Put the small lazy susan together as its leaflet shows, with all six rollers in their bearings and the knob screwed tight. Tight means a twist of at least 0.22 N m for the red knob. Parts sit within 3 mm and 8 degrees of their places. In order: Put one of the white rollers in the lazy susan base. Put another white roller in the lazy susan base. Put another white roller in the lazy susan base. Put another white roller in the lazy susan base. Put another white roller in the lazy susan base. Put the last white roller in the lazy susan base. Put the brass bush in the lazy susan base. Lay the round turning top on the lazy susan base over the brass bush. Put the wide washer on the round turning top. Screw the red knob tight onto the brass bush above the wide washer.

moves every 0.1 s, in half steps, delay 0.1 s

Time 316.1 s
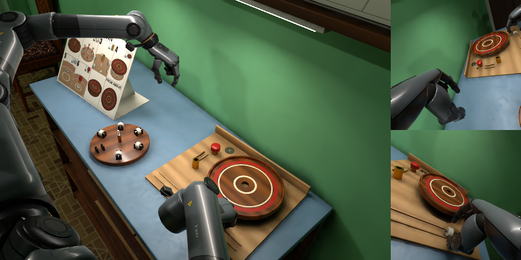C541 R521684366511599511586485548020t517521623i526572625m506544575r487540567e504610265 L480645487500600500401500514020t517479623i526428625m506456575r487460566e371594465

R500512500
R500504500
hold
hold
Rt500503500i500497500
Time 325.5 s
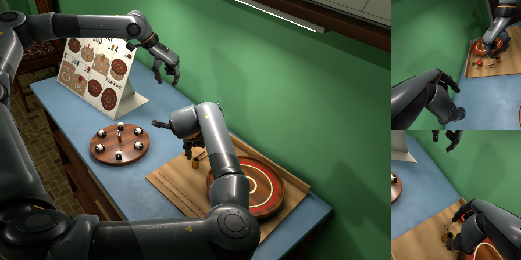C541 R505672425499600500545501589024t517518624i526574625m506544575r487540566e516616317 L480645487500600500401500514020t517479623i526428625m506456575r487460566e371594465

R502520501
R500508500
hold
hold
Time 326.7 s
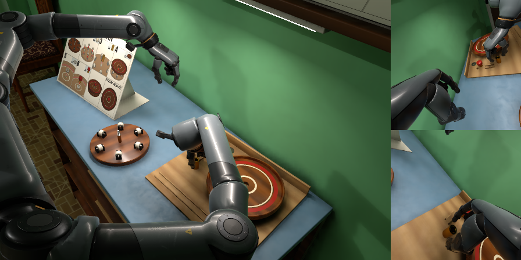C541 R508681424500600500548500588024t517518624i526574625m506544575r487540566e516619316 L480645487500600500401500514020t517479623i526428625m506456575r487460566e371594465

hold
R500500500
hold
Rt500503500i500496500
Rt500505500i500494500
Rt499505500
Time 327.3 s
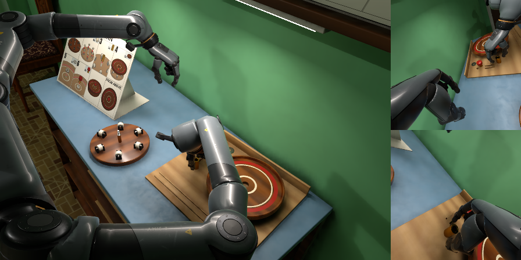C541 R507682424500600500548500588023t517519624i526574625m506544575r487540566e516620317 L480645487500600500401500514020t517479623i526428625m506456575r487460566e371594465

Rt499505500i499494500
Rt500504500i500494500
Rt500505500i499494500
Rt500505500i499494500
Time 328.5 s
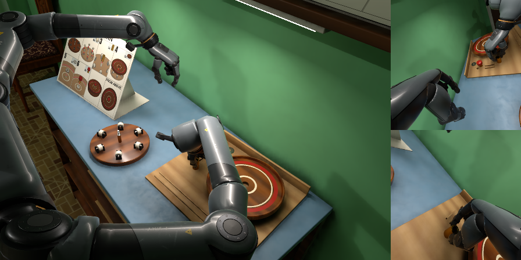C541 R507682424500600500548500588006t515530623i525560625m506544572r487540563e516620317 L480645487500600500401500514020t517479623i526428625m506456575r487460566e371594465

R498472499i499484494m500500497r500500497
R496454500500498500500
R488434504500496500500m500500497r500501497
R476422511500492500500
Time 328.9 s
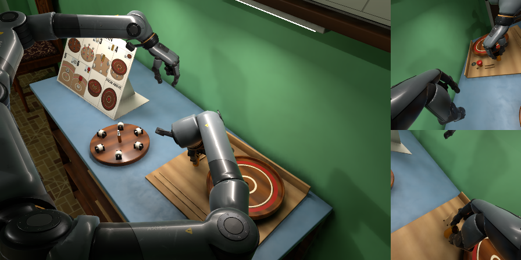C541 R507676424500600500548500588006t515529623i525560625m506544568r487540560e516617316 L480645487500600500401500514020t517479623i526428625m506456575r487460566e371594465

R451432519499490502500e498484522
R425452526499490502500t505516496i499485494m500500497r500501499e492490542
R409474533500492500500
R404490537500492500500
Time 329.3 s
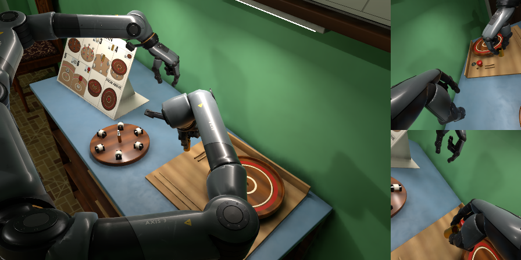C541 R497662428500600500542500591006t515529623i525560625m506544565r487541557e516613321 L480645487500600500401500514020t517479623i526428625m506456575r487460566e372594465

R401498537500490500500
R402498536500490500500
R406498533500490500500
R407496536502490501500
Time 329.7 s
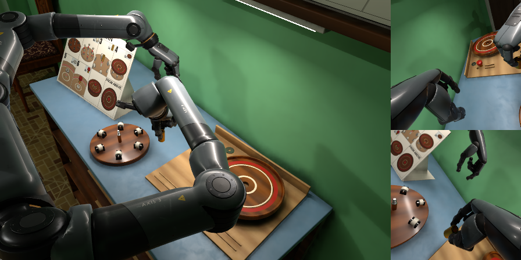C541 R476661436500600499536501593006t516529623i525560625m506544563r487542557e512612335 L480645487500600500401500514020t517479623i526428625m506456575r487460566e371594465

R407498536502492501500
R407498536500492500500
R408498537500490500500e454504563
R417500535502490501500
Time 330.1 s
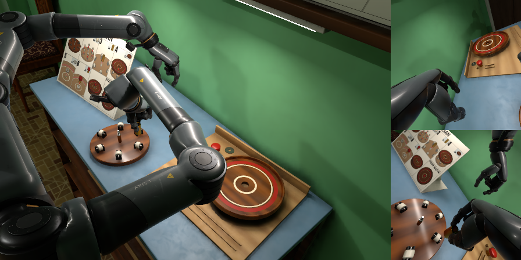C541 R456661444500600499529501596006t516529623i525560625m506544563r487542557e504611349 L480645487500600500401500514020t517479623i526428625m506456575r487460566e371594465

R433506529
R452512520501496498500
R474516507
R492516502502498501500
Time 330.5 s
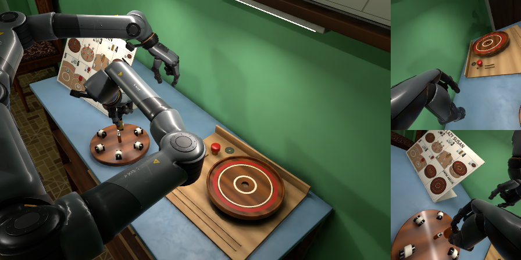C541 R441662451500600499524501597006t516529623i525560625m506544563r487542557e495612359 L480645487500600500401500514020t517479623i526428625m506456575r487460566e371594465

hold
R501502498
hold
hold
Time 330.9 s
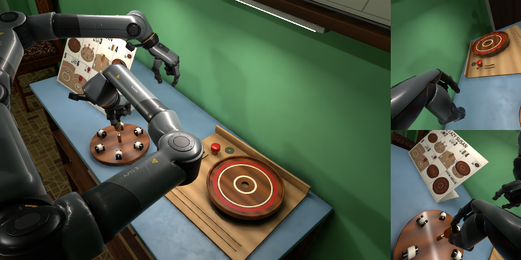C541 R440664451500600500523500597006t516529623i525560625m506544563r487542557e494613360 L480645487500600500401500514020t517479623i526428625m506456575r487460566e371594465

R500500500
R499504502
R500514500
R498524499
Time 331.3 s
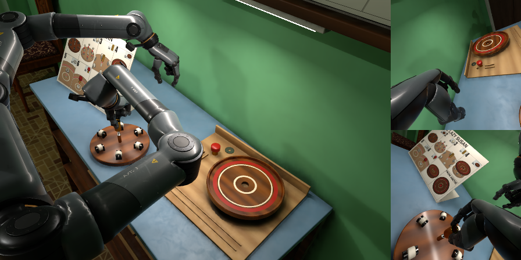C541 R440665451500600500523500597006t516529623i525560625m506544563r487542557e494613360 L480645487500600500401500514020t517479623i526428625m506456575r487460566e371594465

R500530500
R500532500
R500530500t506516495m500501500r500501499
R501530498
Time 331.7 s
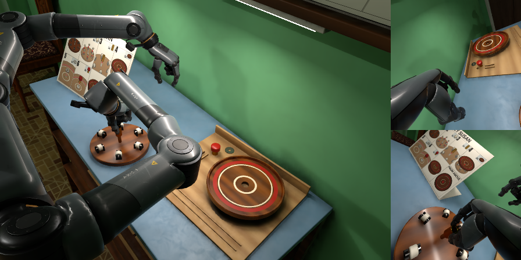C541 R440672451500600500523500597006t516529623i525560625m506544563r487542557e494615360 L480645487500600500401500514020t517479623i526428625m506456575r487460566e371594465

R501530498
R498528499
R498522499e494518501
R498514499t503516495
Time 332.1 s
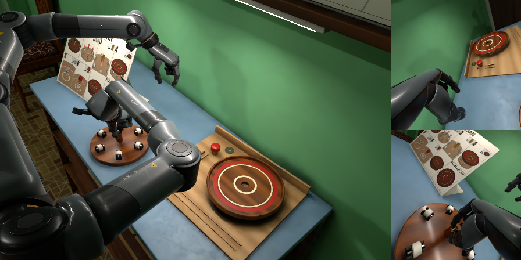C541 R440678451500600500523500597007t518529623i525560625m506545563r486543556e493618360 L480645487500600500401500514020t517479623i526428625m506456575r487460566e371594465

R498506499
R498502499
hold
hold
R500502500498504499500t502508498i499492497 Lt500506500i501494500
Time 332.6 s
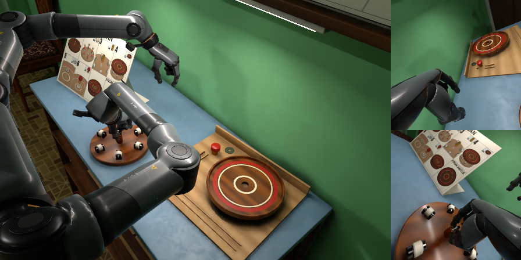C541 R440679451500600500523500597007t517529623i525560625m506545563r486543556e493620360 L480645487500600500401500514020t517479623i526428625m506456575r487460566e371594465

R500500500498508499500t501500500i500499500 Lt500511500i501488500
R500500500500510500500t500499500i500501500 Lt500516500i502484500
R500500500500510500500t500499500i500501500 Lt500518500i502483500
R500500500500510500500t500498500i500502500 Lt500518500i502483500
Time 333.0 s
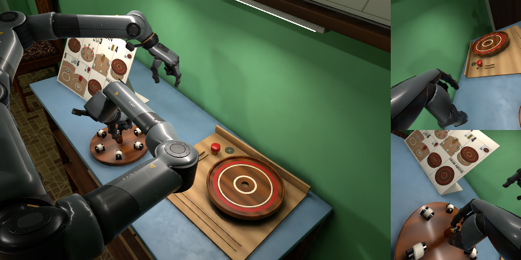C541 R440679451500600500529500596009t516527624i525562625m506545563r486543556e492620361 L480645487500600500401500514040t517492624i527414625m506456575r487460566e371594465

R500500500500510500500t500498500i500503500 Lt500514499i501487500
R500500500500510500500t501491500i501510500m500499504r500499504 Lt500508499
R498496499500510500500t500487500i501514500m500498507r500497506
R500476500t500484500i501517500m500498507r500498507
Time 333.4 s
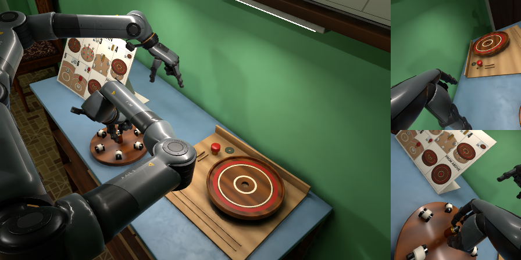C541 R440679451500600500536500593018t517522624i525569625m506544566r487542558e491619362 L480645487500600500401500514065t517508623i529398625m506456575r487460566e371594465

R505454496502506501500t500483500i502517500m500500506r500499506
R526438481502512504500t500482500i501517500m500501505r500500504
R550434465502516508500t501486501i502517500r500500503 L502500497
R571456450503518511500t500487499i501514499e560492438 L515504483500498500500
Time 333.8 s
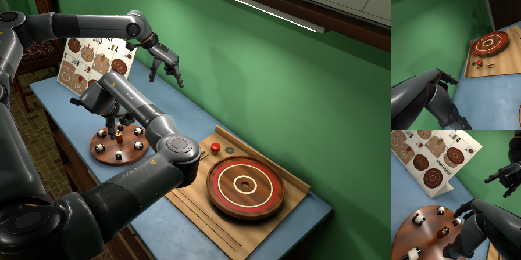C541 R443669448498600501543500590050t517500624i528591625m506544574r487540565e494615360 L480645487500600500401500514065t517509623i529399625m506456575r487460566e371594465

R586482438504520509500e562510423 L532510468497496501500
R593496431504522509500i500503500 L550516454492492502500
R594500429505522510500 L561522444486486503500
R593502431505522510500 L568526436483482504500
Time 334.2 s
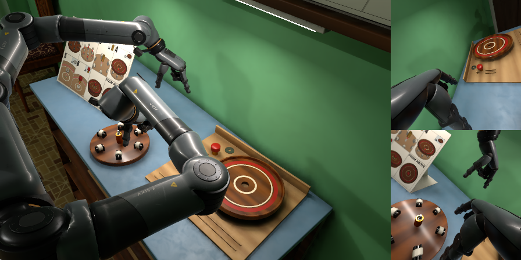C541 R461665435491599506556501583066t517491623i529602625m506544574r487540567e507615344 L488648479499600495400499510065t517509623i529399625m506456575r487460566e376595466

R591504434504522509500 L573528432482482503500
R591502437504520509500 L574530431483482501500
R593502438505520510500 L571530431483480501500e558512494
R591502437506522509500 L570524433482480498500e562510492
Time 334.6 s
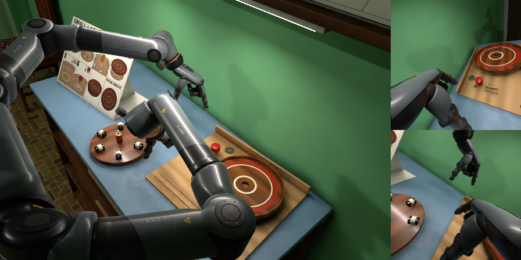C541 R481665421485598512568502573066t517491623i529602625m506544574r487540567e515616322 L503654464498598482400497496065t517509623i529399625m506456575r487460566e389599466

R589500433507522507500 L572522434482480498500e561516489
R590500431507520507500 L572524434482480498500e561520486
R591500434506520509500 L571528436483482497500e563520483
R593500433506522509500 L571530436482482496500e558520479
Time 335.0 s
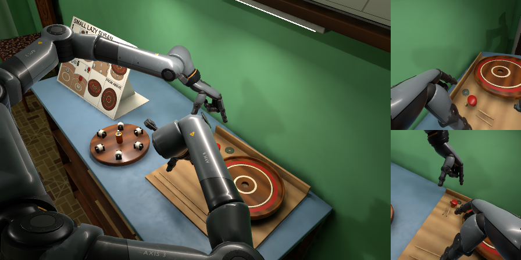C541 R500665407481596520579502561066t517491623i529602625m506544574r487540567e517615299 L519659449502595468402496482065t517509623i529399625m506456575r487460566e402602464

R591500434507520507500 L568532436482480496500
R591498434508520505500 L558546444483480497500
R591496434508522505500 L546558453484482495500
R591498434508522505500 L527560472487486494500
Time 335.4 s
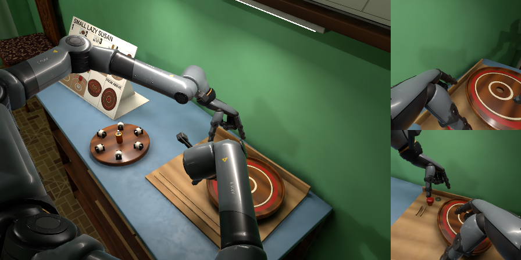C541 R520665393480594529588504548066t517491623i529602625m506544574r487540567e512611280 L533668436509590457405494469065t517509623i529399625m506456575r487460566e415607459

R588500435508520505500 L510552492490490496500
R589502433508520505500 L500540500495494497500
R590506436511520505500 L499526502
R586518438511522505500 L500512500
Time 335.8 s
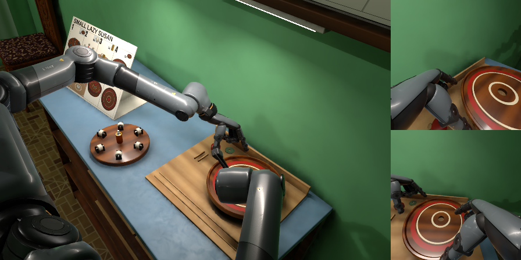C541 R540665379482590538594504534066t517491623i529602625m506544574r487540567e506606267 L536678433513587452407494463065t517509623i529399625m506456575r487460566e418615457

R574532445510520504500
R549546462508518503500
R523554482506514501500
R503544495
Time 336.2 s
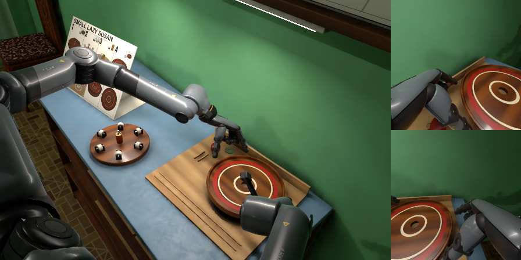C541 R554672369485587547598505521066t517491623i529602625m506544574r487540567e503606262 L536679433514587452407494463065t517509623i529399625m506456575r487460566e418615457

R498530499
R497514501
hold
hold
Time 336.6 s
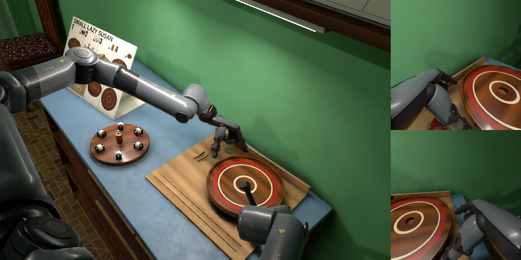C541 R554678369486587548598505520066t517491623i529602625m506544574r487540567e503609263 L536679433514587452407494463065t517509623i529399625m506456575r487460566e418615457

hold
R501510498 L498510499
R501522498 L498522499
R500530500 L500528500e508508495
R500528500 L500526500
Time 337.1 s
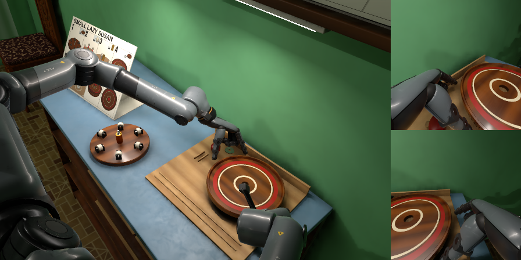C541 R554681369486587548598505520066t517491623i529602625m506544574r487540567e503610263 L535682433514587452407495463065t517509623i529399625m506456575r487460566e418617456

R500524504 L500522496500498500500
R496520510 L500520488
R495514516 L505512484
R495506516 L505504484
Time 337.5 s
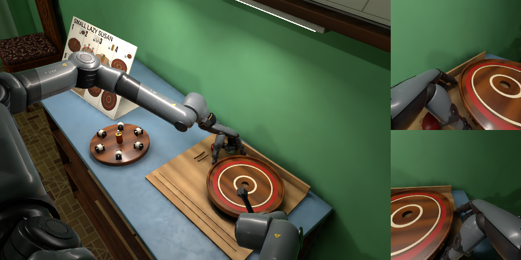C541 R553686370486587548598505520066t517491623i529602625m506544574r487540567e504613265 L536686432514587452407494463065t517509623i529399625m506456575r487460566e419618455

R496500514 L504500486
R496498510 L503500488
R497498508 L502500489
R496498510 L504498490
